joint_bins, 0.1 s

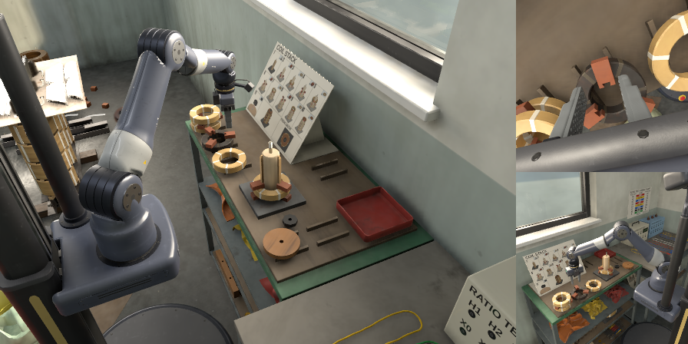R joints -44 56 56 0 68 58, 478 410 116, -1 0 -100, -25 -97 0, 40. Torso joints 531. Base. Camera 119 -799 881, 28 73 -62, 92 -39 -4

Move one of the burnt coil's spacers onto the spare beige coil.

128 132 130 128 123 126 93 128 128 128 128
